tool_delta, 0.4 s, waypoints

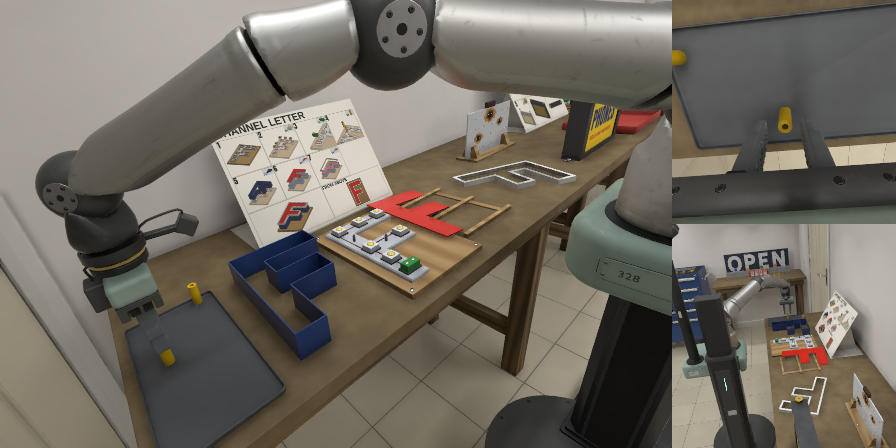R -292 312 343, 0 100 1, 62 0 -79, 33. Camera 1148, -6 44 89, 99 12 0

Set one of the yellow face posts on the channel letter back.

R498501521499500499500
